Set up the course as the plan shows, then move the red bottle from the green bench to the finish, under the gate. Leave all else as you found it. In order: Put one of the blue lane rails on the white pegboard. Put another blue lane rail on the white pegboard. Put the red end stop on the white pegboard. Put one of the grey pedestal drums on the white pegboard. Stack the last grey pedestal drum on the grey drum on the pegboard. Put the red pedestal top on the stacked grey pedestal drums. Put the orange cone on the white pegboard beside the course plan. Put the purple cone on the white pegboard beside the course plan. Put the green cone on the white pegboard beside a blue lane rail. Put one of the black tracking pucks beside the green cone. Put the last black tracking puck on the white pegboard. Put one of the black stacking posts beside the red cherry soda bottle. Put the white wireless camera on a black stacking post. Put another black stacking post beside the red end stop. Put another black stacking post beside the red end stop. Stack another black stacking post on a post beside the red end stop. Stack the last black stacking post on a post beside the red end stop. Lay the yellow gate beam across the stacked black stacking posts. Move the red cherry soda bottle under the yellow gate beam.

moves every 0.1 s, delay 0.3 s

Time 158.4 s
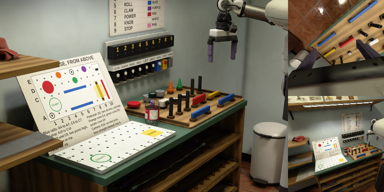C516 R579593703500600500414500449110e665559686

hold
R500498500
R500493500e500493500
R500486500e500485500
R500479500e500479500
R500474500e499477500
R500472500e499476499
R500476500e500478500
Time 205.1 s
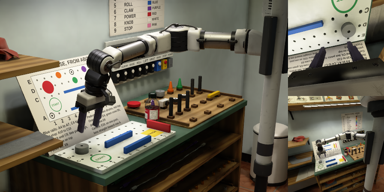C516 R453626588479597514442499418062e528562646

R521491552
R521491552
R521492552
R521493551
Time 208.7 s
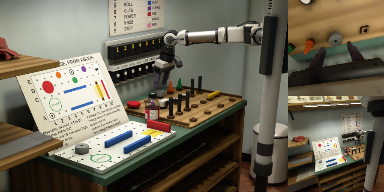C516 R515632743480597514442500418062e613566707

R500505500
hold
hold
R500500500500500500460
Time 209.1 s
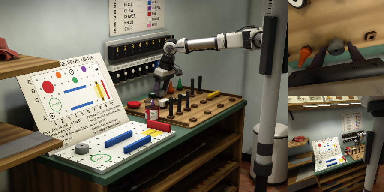C516 R515640743480597514442500418062e612570707

R500500500500500500460
R500500500500500500460
hold
R500500500500500500460
R500500500500500500490
R500500500500500500490
R500500500500500500490
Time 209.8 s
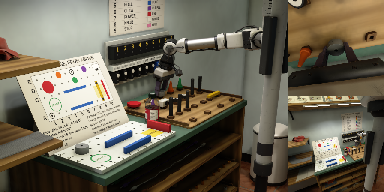C516 R515640743480597514442500418044e612570707

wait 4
R500488499e502499500
R499475498e502490501
R496463490e503481501
R491459479e499477501
R486464465e495480501
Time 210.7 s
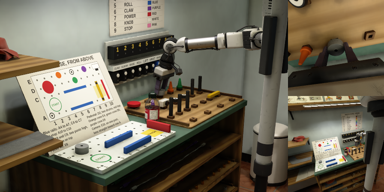C516 R515637743480597514442500418043e612570707

R482473456e491484500
R480483451e487491500
R479487450e484491499
R478491447e481492499
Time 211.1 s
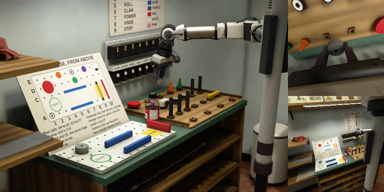C516 R511622733480597514442500418043e612562707

R479493447
R478491448
R479495448
R478493448
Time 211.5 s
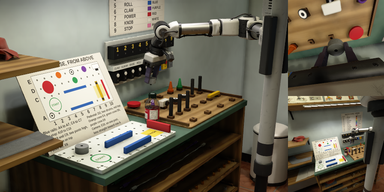C516 R502617712480597514442500418043e606559707

R479493448
R479494448
R478496447
R478497448
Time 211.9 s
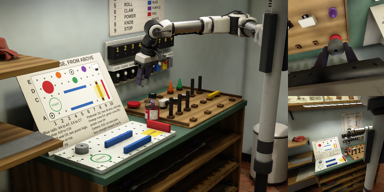C516 R494615690480597514442500418043e595555705

R479498448
R479498448
R478499447
R478500447e461502477
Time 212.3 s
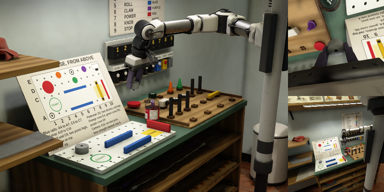C516 R485613669480597514442500418043e581553701

R479501448e462504475
R479501448
R478501448
R479504447
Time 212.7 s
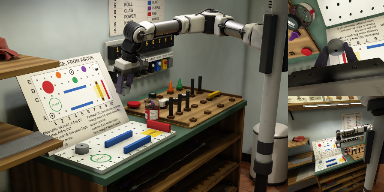C516 R477613647480597514442500418043e564553693

R479505448
R478505448
R478505448
R479505447
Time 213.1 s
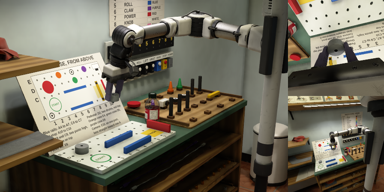C516 R468614625480597514442500418043e549554680

R479505448
R479506448
R479508449
R480514452
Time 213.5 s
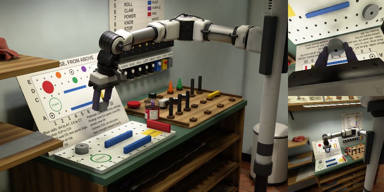C516 R459616604480597514442500418043e536555663

R483521459
R489527474
R495526489
R499517498
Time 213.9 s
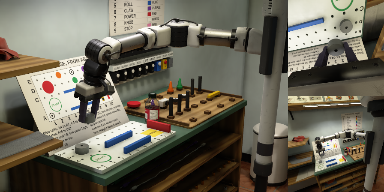C516 R451620583481597514442500418043e527558643

R500506500500500500500
hold
hold
R498502495
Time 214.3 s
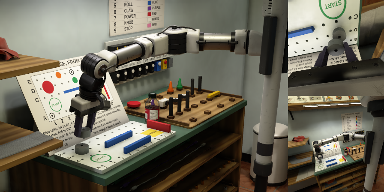C516 R449629578480597513442499418043e525563635

R496505490
R497508489
R498509494
R499506497
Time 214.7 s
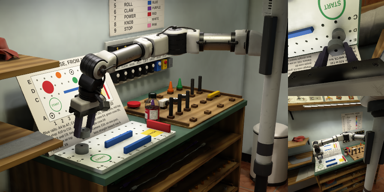C516 R449629577480597514442500418043e525563634

hold
hold
hold
R500501501
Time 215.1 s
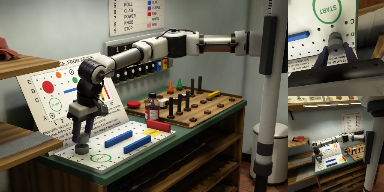C516 R448632575480597514442500418043e524565630

R500504501
R500506500
R500506500
R500506500
R500507500
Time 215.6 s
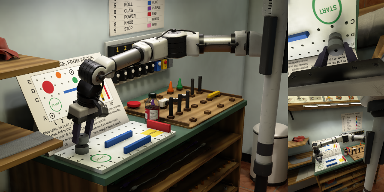C516 R448633575480597514442500418043e524565630

R500505500
hold
R500501500
hold
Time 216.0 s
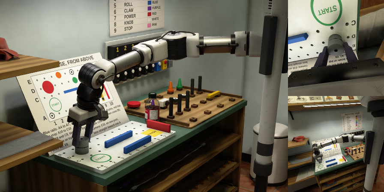C516 R448636575480597514442500418043e524566630

hold
R500501500500500500533
hold
hold
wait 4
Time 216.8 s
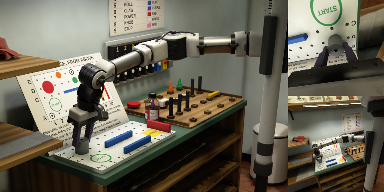C516 R448636575480597514442500418046e524567630

hold
R500493500
R500478500
R504465505
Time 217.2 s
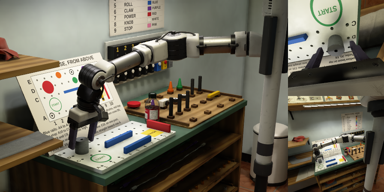C516 R448636575480597514442500418076e524567630

R511458514e504480523
R519462525e508482536
R525470534
R530479540
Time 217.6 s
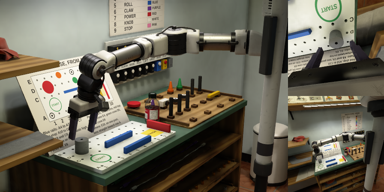C516 R449626576480597514442500418076e524563632

R533487543
R534491543
R534493543
R533494544
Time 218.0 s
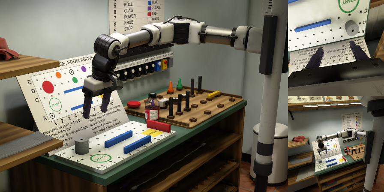C516 R460615590479597514443500418076e529556649

R531495546
R529497548e535498541
R527498549e537501539
R523499550
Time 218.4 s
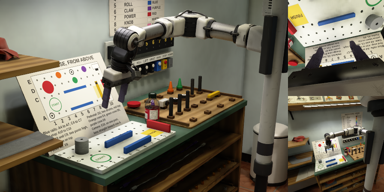C516 R473612608480597514443500418076e540552669

R520500551
R517502552
R513503554
R510504554
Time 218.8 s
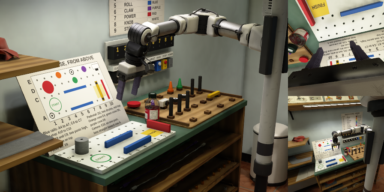C516 R483611628480597514443500418076e555552685

R507506554
R503507555
R500508555e526509512
R498509554
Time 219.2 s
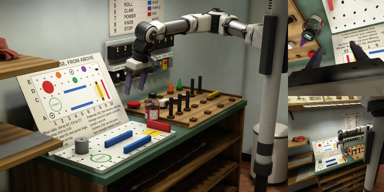C516 R488612650480597514443500418076e571552696

R497510554
R497509554
R497510554
R497514552
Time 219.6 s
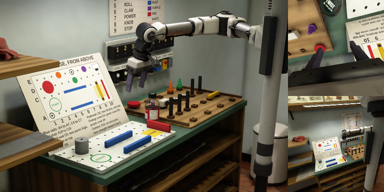C516 R488616673480597514443500418076e581555701

R497521547
R498526536
R499528520
R499522507
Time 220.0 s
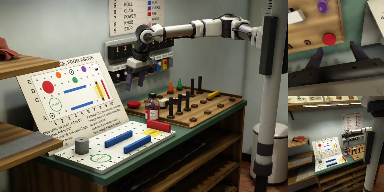C516 R486621694481597514443500418076e587558703

R500511501
hold
hold
R500500500
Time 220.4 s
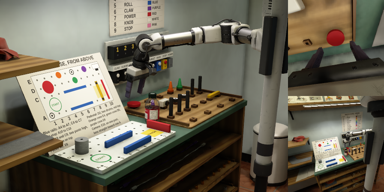C516 R486631702481597514442500418076e587564703

R499506500
R499517500
R499526499
R500527500e498518498
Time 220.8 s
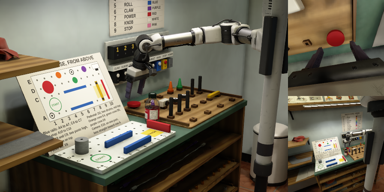C516 R486631702480597514442500418076e587564703

R500520499
R501510500
hold
R500500500
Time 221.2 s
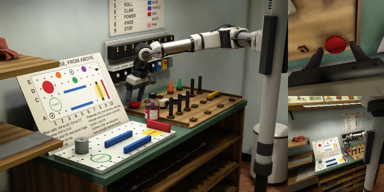C516 R485640702481597514442500418076e586569703

hold
R500500500500500500460
R500500500500500500460
R500500500500500500460
R500500500500500500460
R500500500500500500490
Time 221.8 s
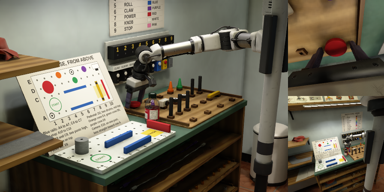C516 R485642702480597514442500418076e586571703

R500500500500500500490
R500500500500500500490
R500500500500500500490
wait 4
R500488500
R500475498
R501463491
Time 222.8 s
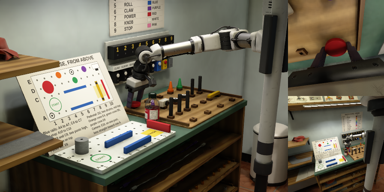C516 R485642702480597514442500418056e586571703

R501458480
R502461468
R503467458
R504476451
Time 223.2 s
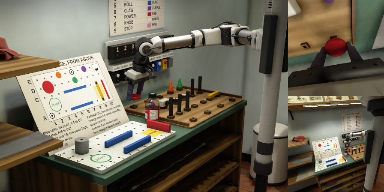C516 R486631699480597514442500418056e587566703

R504480449
R504484447
R503485447
R502487446e480496492
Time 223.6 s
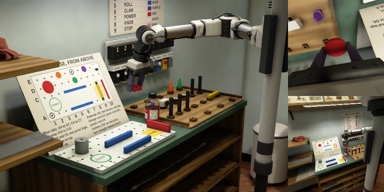C516 R487619682480597515442500418056e586558703

R500488446e477495490
R497489446e471495486
R494489446e468492483
R490491446
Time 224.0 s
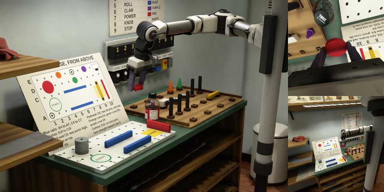C516 R489613660480597515442500418056e579554700

R486492447
R482494448
R479495450
R476497451
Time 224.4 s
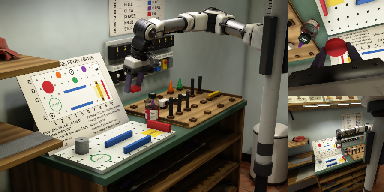C516 R486609638480597515442501418056e566551693

R473498453
R469500454
R467502456
R466503456
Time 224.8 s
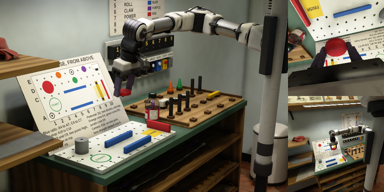C516 R477607617481597514442501418056e550549680

R466504457
R466508458
R467515460
R472526466
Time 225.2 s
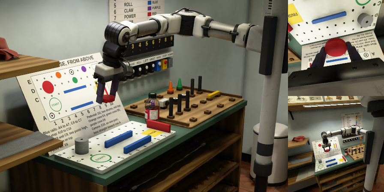C516 R464607599481597514442500418056e536550662

R478535474
R487536485
R494529495
R499517500
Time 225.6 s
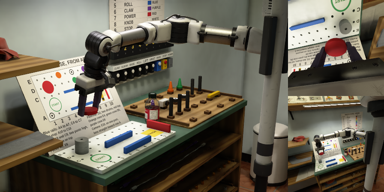C516 R452615583481597514442500418056e527554642

hold
hold
hold
R497502493
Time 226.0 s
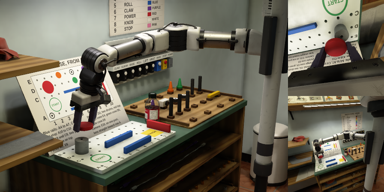C516 R450625580480597514442500418056e525560637

R495505486
R496509484
R497511490
R499507496
R500503499
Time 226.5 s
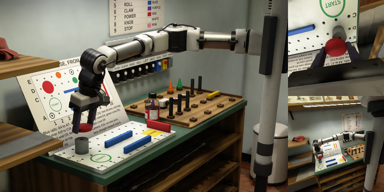C516 R449626577480597514442500418056e524561634

R500500500
hold
hold
R500502500
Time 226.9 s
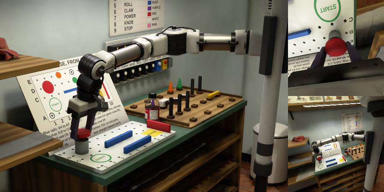C516 R448628575480597514442500418056e524563631

R500505500
R500507500
R500506500
R500506500
R500506500
hold
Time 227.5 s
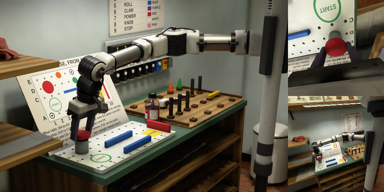C516 R448630575480597514442500418056e524563630

hold
R500501500500500500515
hold
hold
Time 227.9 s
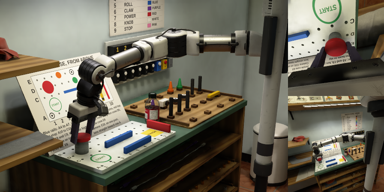C516 R448632575480597514442500418056e524564630

hold
hold
hold
R500498500
R501486502
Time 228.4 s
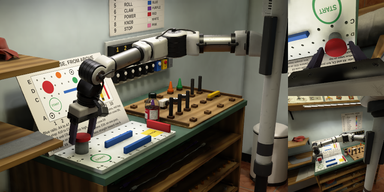C516 R448632575480597514442500418071e524565630

R502471505
R508467520e506486527
R516474537
R521486550500501500500
